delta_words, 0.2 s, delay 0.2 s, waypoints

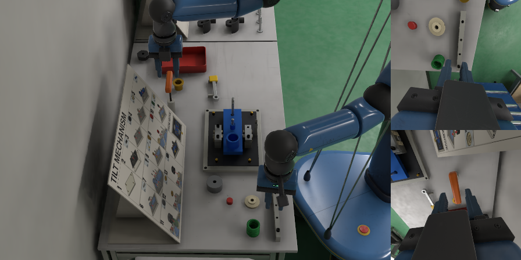R -126 1118 1267, 0 100 0, -100 0 3, 40. L 157 1191 830, 0 100 0, 99 0 -17, 22. Base. Camera 1286, -3 74 68, 100 4 0

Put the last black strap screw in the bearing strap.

R up 1 tipaway 0 L right 7 down 36 near 39 ccw 7 B500500500
